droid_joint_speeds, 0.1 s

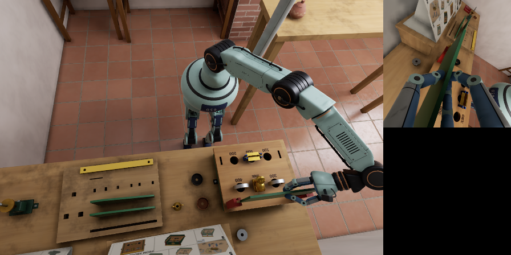R joints -28 55 39 132 -105 26, 597 128 1121, 0 -78 -63, -100 -1 1, 3, tips 0 -13 146, 6 4 144, -6 4 144. Torso joints 302. Base. Camera 664 -277 1870, -42 12 -90, 13 99 7

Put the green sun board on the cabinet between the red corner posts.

[0.02, -0.07, 0.21, 0.10, 0.19, 0.17, 0.94, 0.000, 0.000, 0.000, 0.000, 0.000, 0.000, 0.000, 0.000, 0.000, 0.000, 0.000, 0.000, 0.00]
